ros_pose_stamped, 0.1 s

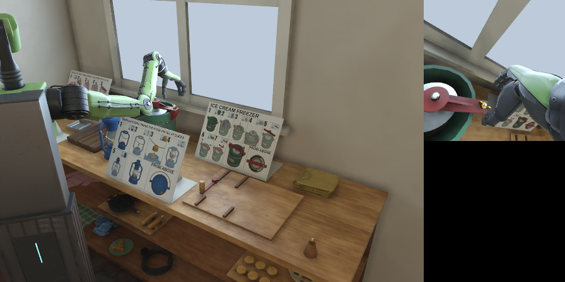R 560 -572 307, -11 0 -99, 42 -90 -4, 78, tips 15 1 124, 21 93 126, 4 95 125, -12 94 122. Base. Camera -1169 -380 918, 87 -20 -46, -23 -97 -2
pose: {position: {x: 0.5600, y: -0.5720, z: 0.3067}, orientation: {x: -0.974, y: -0.219, z: 0.052, w: 0.009}}
gripper: {position: 0.0780}
thumb: {thumb_x: 0.0153, thumb_y: 0.0006, thumb_z: 0.1244}
index: {index_x: 0.0211, index_y: 0.0925, index_z: 0.1256}
middle: {middle_x: 0.0041, middle_y: 0.0946, middle_z: 0.1254}
ring: {ring_x: -0.0122, ring_y: 0.0944, ring_z: 0.1216}
base: {forward: 0.0000, left: 0.0000, turn_left: 0.000}

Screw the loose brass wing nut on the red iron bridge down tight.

pose: {position: {x: 0.5609, y: -0.5708, z: 0.2854}, orientation: {x: -0.974, y: -0.221, z: 0.056, w: 0.003}}
gripper: {position: 0.0573}
thumb: {thumb_x: 0.0153, thumb_y: 0.0134, thumb_z: 0.1243}
index: {index_x: 0.0211, index_y: 0.0815, index_z: 0.1256}
middle: {middle_x: 0.0041, middle_y: 0.0825, middle_z: 0.1254}
ring: {ring_x: -0.0122, ring_y: 0.0822, ring_z: 0.1216}
